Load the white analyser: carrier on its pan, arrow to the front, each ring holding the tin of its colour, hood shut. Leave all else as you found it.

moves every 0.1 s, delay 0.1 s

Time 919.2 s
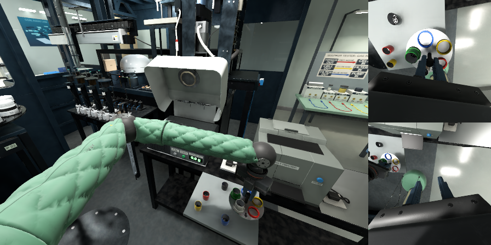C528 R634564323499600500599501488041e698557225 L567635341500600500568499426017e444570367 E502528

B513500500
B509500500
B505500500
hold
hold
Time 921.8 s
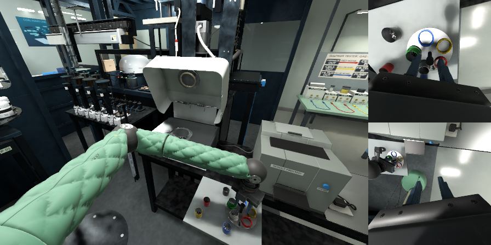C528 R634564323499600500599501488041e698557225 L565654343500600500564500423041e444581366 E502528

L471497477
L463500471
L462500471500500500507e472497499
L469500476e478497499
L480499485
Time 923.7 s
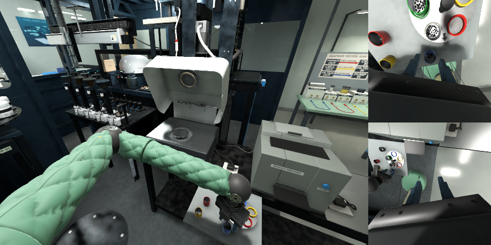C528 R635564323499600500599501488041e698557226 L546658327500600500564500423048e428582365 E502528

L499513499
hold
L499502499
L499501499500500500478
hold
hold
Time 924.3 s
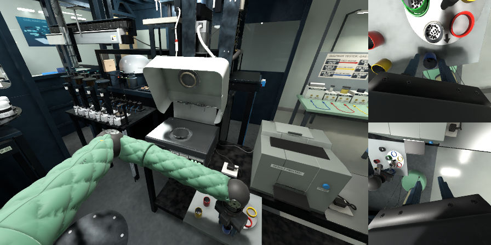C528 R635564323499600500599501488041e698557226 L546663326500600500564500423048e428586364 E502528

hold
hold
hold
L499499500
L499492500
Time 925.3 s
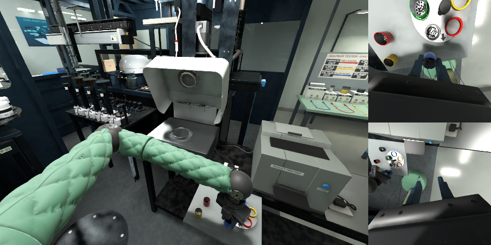C528 R635564323499600500599501488041e698557225 L547651327500600500564500423031e428578365 E502528

L527477530e519486503
L531490534e524493502
L532498535
L531503533
L525515527
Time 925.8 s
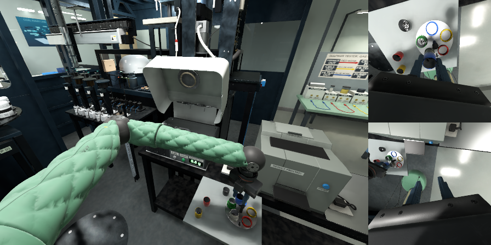C528 R635564323499600500599501488041e698557226 L561640344499600499564500423031e439571367 E502528

L517525519
L509524509
L503518504
L501510501
hold
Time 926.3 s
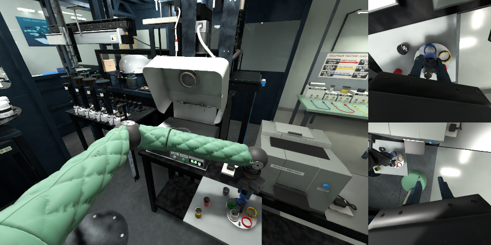C528 R634564323499600500599501488041e698557225 L570650353500600500564500423031e446577366 E502528

L500501499
hold
hold
hold
hold
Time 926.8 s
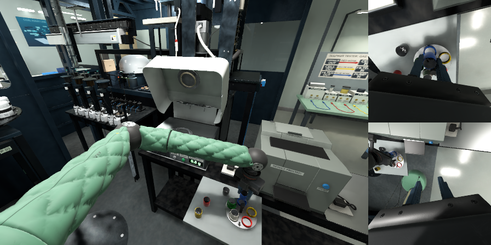C528 R634564323499600500599501488041e698557225 L571651354500600500564500423031e447578366 E502528

L499506499e501500500
L499512499
L500517499
L500519499
L499516499
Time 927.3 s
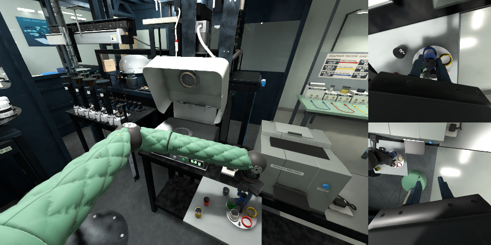C528 R634564323499600500599501488041e698557225 L571656353500600500564500423031e447580366 E502528

L499512499
L499506499
L499502499500500500510
hold
hold
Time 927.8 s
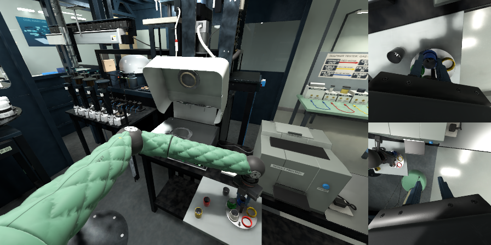C528 R634564323499600500599501488041e698557225 L571661353500600500564500423031e448583365 E502528

hold
L499499500
L499492499
L499484499
L497474499
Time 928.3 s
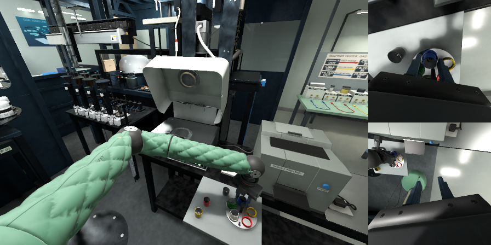C528 R634564323499600500599501488041e698557225 L571660353500600500564500423041e447583365 E502528

L493469498e494482503
L481475495e482482503
L468487492
L457495490
L452499489
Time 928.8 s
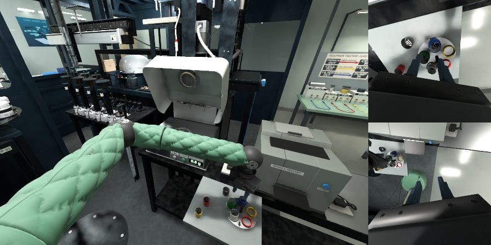C528 R634564323499600500599501488041e698557226 L562647352500600500564500423041e439575366 E502528

L449500488e452497496
L450501487e454497494
L450501488e453497492
L451502488e455499490
L454506489e457501489
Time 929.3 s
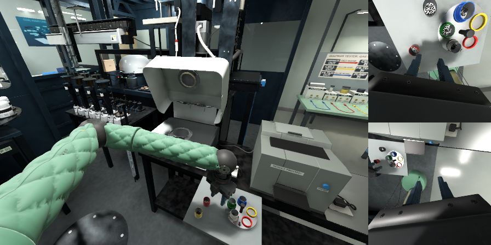C528 R635564323499600500599501488041e698557225 L536647346500600500564500423041e413574364 E502528

L460511490499500500507e463505488
L473513493e476506491
L485513495
L494509498
hold
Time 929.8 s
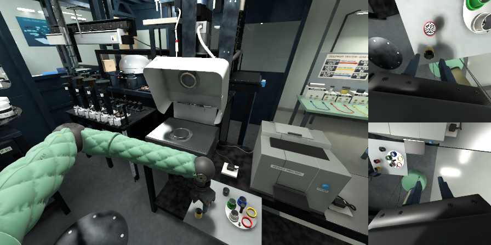C528 R635564323499600500599501488041e699557225 L519653341500600499564499423048e396576358 E502528

L499501500
L499501499
hold
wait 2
L499505499501500500500
L499511499
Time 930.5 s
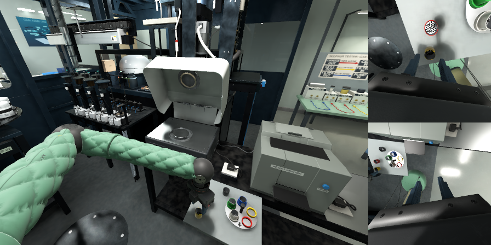C528 R635564323499600500599501488041e699557225 L518653341500600499564499423048e396577358 E502528

L499518499
L499523500
L499520500
L500514499
L500506499501500500500
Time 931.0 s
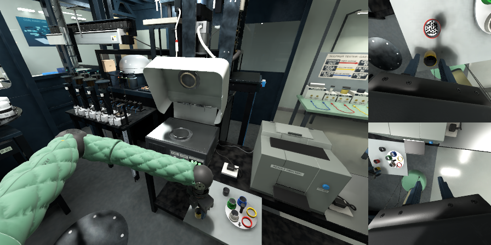C528 R635564323499600500599501488041e699557225 L518663341500600500564500423048e396582357 E502528

hold
hold
L499500499500500500478
hold
hold
hold
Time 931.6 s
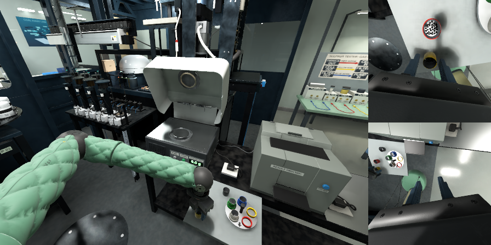C528 R635564323499600500599501488041e699557225 L518664341500600501564501423047e397583357 E502528

hold
hold
L499499499
L499493499
L500485499e501488503
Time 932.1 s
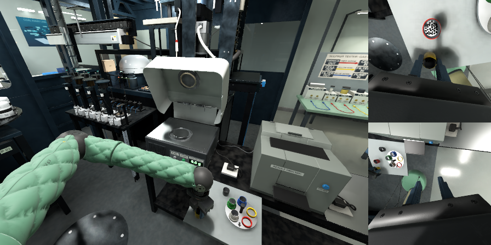C528 R635564323499600500599501488041e699557225 L518664341500600501564501423031e397583357 E502528

L504472499e504481505
L509461500e508478506
L520459500e518478509
L531466499e533485511
L540478500e543492512
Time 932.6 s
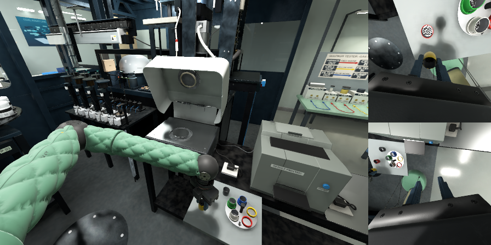C528 R635564323499600500599501488041e699557225 L524647341500600501564500423031e401573360 E502528

L546488500e547495512
L548496500
L550498500
L548500500
L548501499
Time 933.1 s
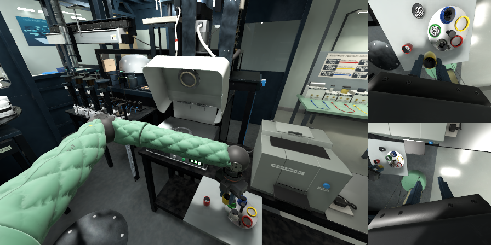C528 R635563323499600500599501488041e698556226 L549639342499600500564501423031e427570366 E502528

L548502499e548502501
L545505500e546501499
L535515500
L524525499
L512523499
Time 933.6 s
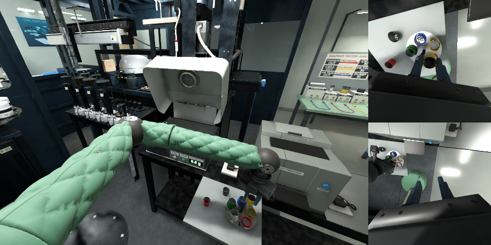C528 R634564323499600500599501488041e698557226 L575645342499600500564501423031e454575366 E502528

L505516500
L501509499
L500504499
hold
hold
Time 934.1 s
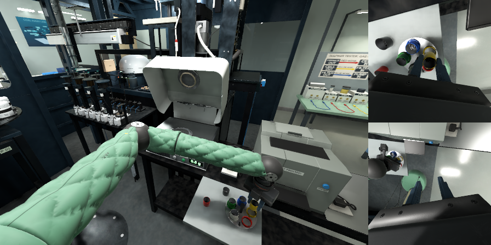C528 R634564323499600500599501488041e698557226 L577651342500600500564501423031e455578365 E502528

L499501499
hold
hold
hold
L499506500
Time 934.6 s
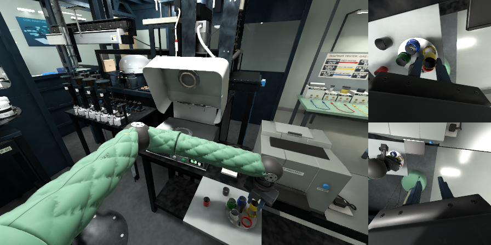C528 R634564323499600500599501488041e698557225 L577651342500600501564501423031e455578365 E502528

L499512499
L499516499
L498518499
L498516499
L499511499
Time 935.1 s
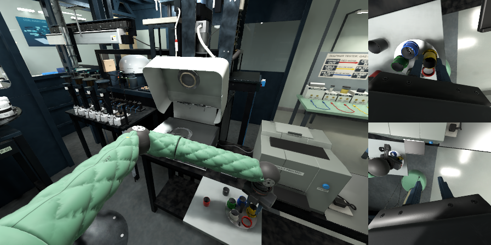C528 R634564323499600500599501488041e698557226 L577659342500600500564501423031e455582365 E502528

L500505499
L499502499499500499510
L499501499
L499501499500500500500
hold
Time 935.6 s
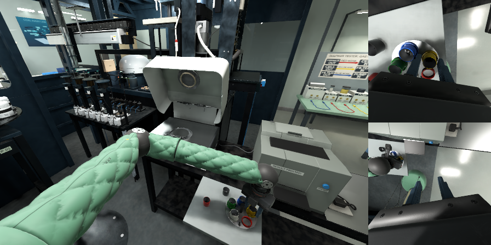C528 R634564323499600500599501488041e698557226 L577661342500600500564499423041e455584364 E502528

L499499499
L499493499
L499485499e501489502
L498475499
L496468500
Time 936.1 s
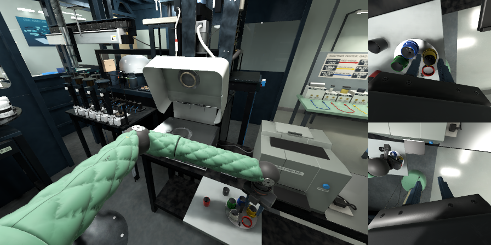C528 R634564323499600500599501488041e698557226 L577654342500600500564500423041e455580365 E502528

L487474503500498500500
L476486506500496500500
L464495509500494500500e467495502
L455499510500493500500e457496501
L452500511500492500500e453499499
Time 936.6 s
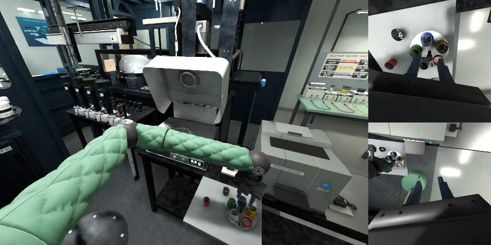C528 R634564323499600500599501488041e698557226 L565647345500600500569500428041e444576366 E502528

L451501511500492500500e452499497
L451501512500492500500e453498495
L451501512500492500500e452498493
L456506510500493500500e458501492
L462511509500495501507e465504492
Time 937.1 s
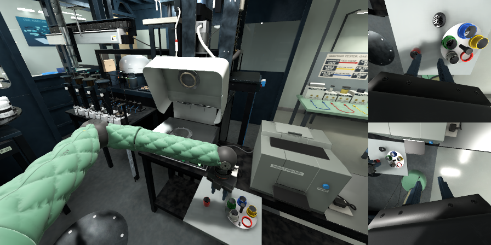C528 R635564323499600500599501488041e699557225 L539647352501600500579500439041e417574364 E502528

L474513505499497501500e479505494
L486512502
L494509500
L498504500
hold
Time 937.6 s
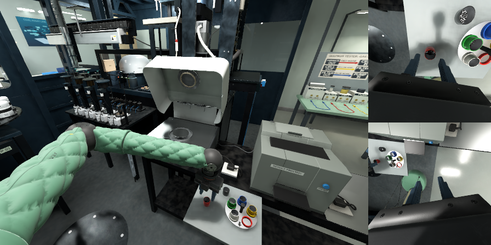C528 R635564323499600500599501488041e699557225 L529653354500600500581500442048e405576361 E502528

hold
hold
L500505499
L500511499501500500500
L500518499
L500523499
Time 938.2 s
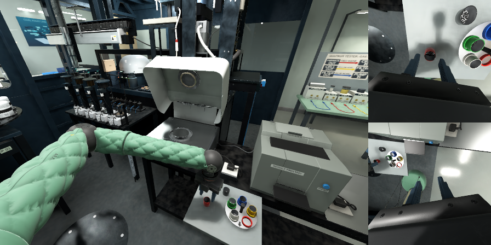C528 R635564323499600500599501488041e699557225 L529655354500600500581500442048e406578361 E502528

L499521499
L499513499
L499506500
L499502500
hold
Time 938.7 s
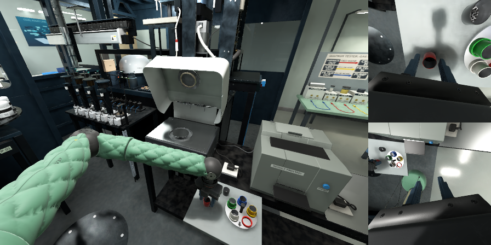C528 R635564323499600500599501488041e699557225 L529663354500600500581500442048e407583361 E502528

L499500499500500499478
hold
hold
hold
L500499499
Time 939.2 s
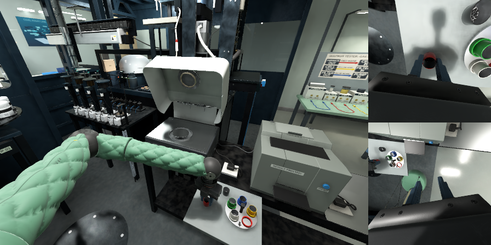C528 R635564323499600500599501488041e699557225 L529663354500600500581500442031e406583360 E502528

L500493499
L500484499
L504471496e504482504
L511461492e512478506
L522464486500500501500e525483508
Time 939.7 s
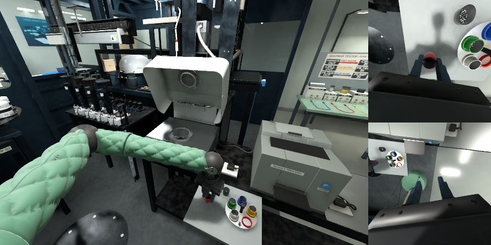C528 R635564323499600500599501488041e699557225 L531654353501600500581500442031e407579361 E502528

L533474480e535488510
L541485476
L543494475
L545499473
L543502474
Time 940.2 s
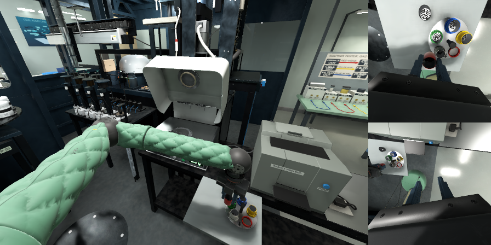C528 R635564323499600500599501488041e698557225 L551643342499600500581501442031e427574366 E502528

L537508477e544508500
L529516482e534508499
L519518488e523511498
L509515494
L502508497
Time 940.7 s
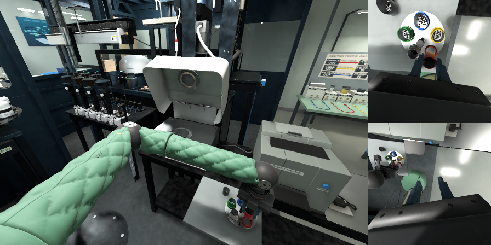C528 R634564323499600500599501488041e698557226 L568650332500600500581500442031e448578366 E502528

L500504499
hold
hold
hold
L499506500
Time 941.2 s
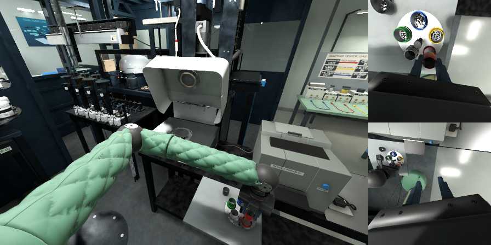C528 R634564323499600500599501488041e698557226 L569651332500600500581500442031e449580366 E502528

L499512500
L499517499
L499518499
L499516499
L499511500
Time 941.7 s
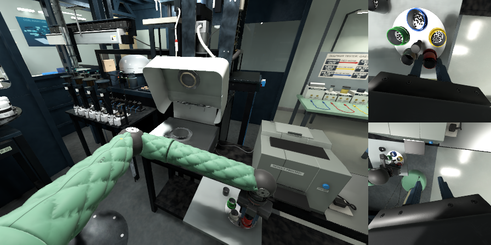C528 R634564323499600500599501488041e698557225 L568659332500600500581500442031e449584365 E502528

L499506499
L499502499500500500510
hold
hold
hold
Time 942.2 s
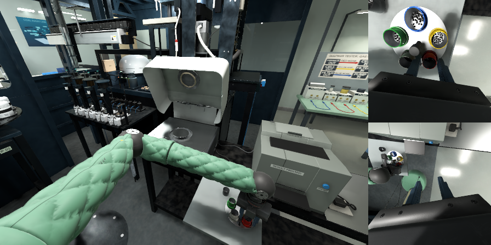C528 R634564323499600500599501488041e698557226 L568661332500600500581500442041e449586365 E502528

L499499499
L499492499
L499483499
L499472500e500483503
L499468504e497480504
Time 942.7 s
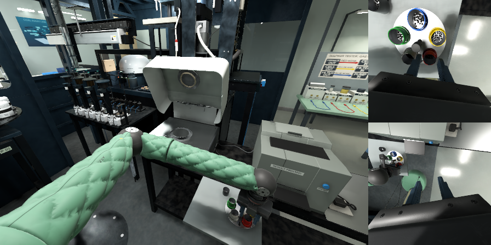C528 R634564323499600500599501488041e698557226 L568656332500600500581500442041e449584365 E502528

L497477514500498499500e494487502
L494491522500496500500e491494501
L493498524500496500500e490496501
L494501518500497500500e493501500
L497501510e496501500
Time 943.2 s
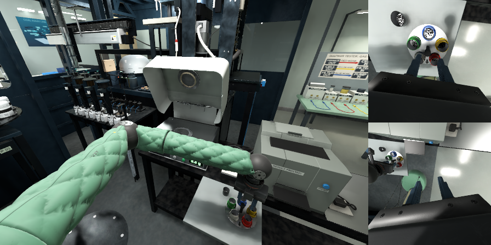C528 R634564323499600500599501488041e698556226 L566647342500600500584500446041e445577366 E502528

L499501503
hold
L499501499
hold
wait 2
L500508499
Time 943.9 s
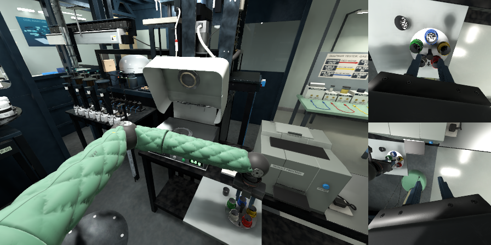C528 R635564323499600500599501488041e698557225 L566648344500600500585500447041e443578366 E502528

L500516499
L499519499
L499517499
L499511499
hold
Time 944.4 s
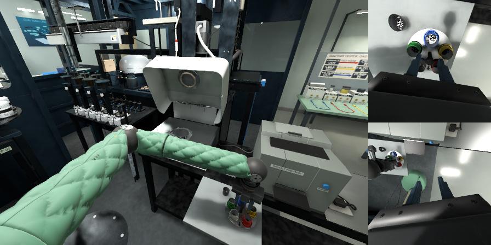C528 R635564323499600500599501488041e698557225 L566655343500600500585500447041e444582365 E502528

hold
L499500499500500500460
hold
hold
hold
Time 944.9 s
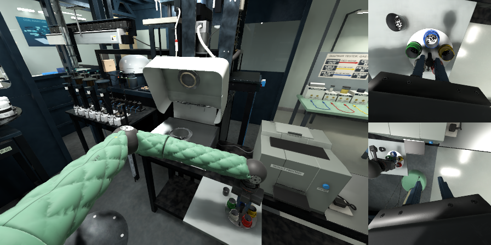C528 R635564323499600500599501488041e698557225 L566656343500600500585500447018e444583365 E502528

hold
hold
L499499500
L499493500
L499484500
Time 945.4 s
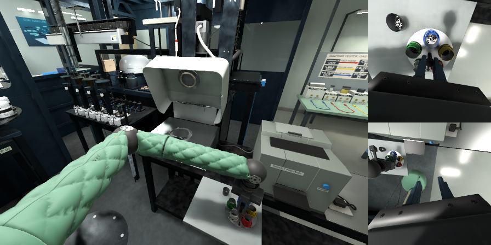C528 R635564323499600500599501488041e698557225 L566656344500600500585500447017e444583365 E502528

L494473504
L487464511e486478503
L479461520e477473503
L472463527
L470466529
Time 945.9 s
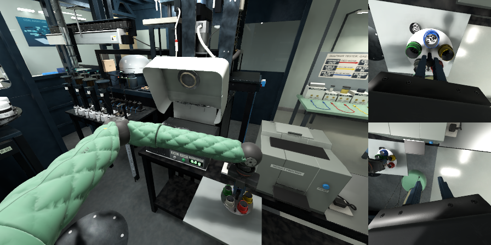C528 R634564323499600500599501488041e698557225 L559639350500600500584500446017e437573367 E502528

L469466530
L469466530
L469466531
L469467533e471480496
L469472535e474483495
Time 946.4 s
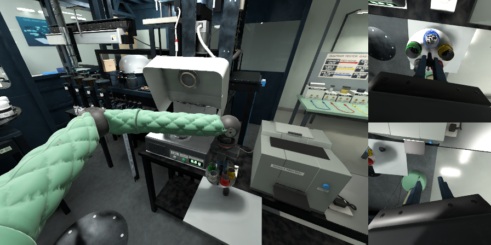C528 R635564323499600500599501488041e698557225 L543620368500600500584500446017e419562365 E502528

Re500498500 L470478539e476488495
L470482543e478491494
Re500503503 L471489544e482495495
L472492547e486496496
L474495548e489499497
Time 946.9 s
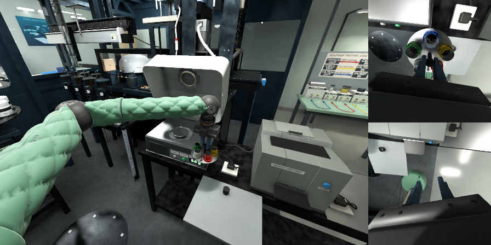C528 R635563323499600500599501488041e698557225 L527610391500600499584500447017e405556362 E502528

L474501548e493504498
L475501548e497502499
L475502549e500501500
L476501548e501500500
L475500548e504500501
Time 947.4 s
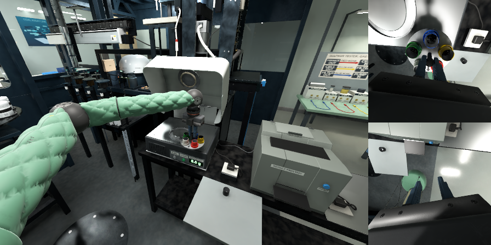C528 R635564323499600500599501488041e699557225 L513611418500600499585500447017e401556361 E502528

L475500548e507501502
L476501548e509503502
L477501546e512502503
L479501541e513502503
L484498530501500500500e512499503
